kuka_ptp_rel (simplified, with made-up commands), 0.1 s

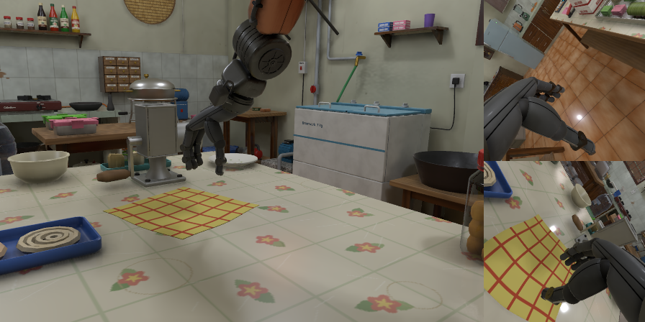R joints 68 30 -21 98 -75 -14 71, 121 -724 85, 0 1 -100, 30 -95 -1, 52, tips 12 7 105, 18 71 105, 3 72 105, -10 72 102. L joints -43 51 -35 81 -11 26 28, 614 -6 242, 0 0 -100, -100 0 0, 81, tips 13 10 103, 18 -89 104, 3 -89 105, -11 -90 102. Torso joints 107. Camera 437 -160 232, -56 -80 -21, -82 57 1

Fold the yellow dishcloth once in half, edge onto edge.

R: PTP_REL {A1 -0.01, A2 0.32, A3 0.07, A4 -0.34, A5 0.03, A6 0.07, A7 0.09}
R: GRIP(52.3)
